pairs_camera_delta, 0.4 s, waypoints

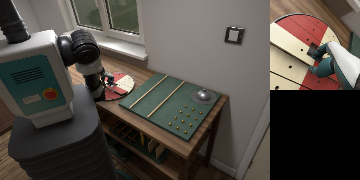R -206 -33 1369, -2 88 47, 66 -34 67, 19, tips 16 30 124, 24 64 125, 6 64 125, -10 43 56, -22 42 51. Base. Camera 814, -11 -79 -60

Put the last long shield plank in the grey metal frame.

position x=+2 y=+7 z=+7 rotation rx=+0.0 ry=+0.2 rz=+0.0 grip=-15 thumb thumb_x=+2 thumb_y=+17 thumb_z=-5 index index_x=-1 index_y=-9 index_z=-3 middle middle_x=+0 middle_y=-7 middle_z=-3 ring ring_x=+0 ring_y=+0 ring_z=+0 little little_x=+1 little_y=-1 little_z=+1 | base forward=+0 left=+0 turn_left=+0.0
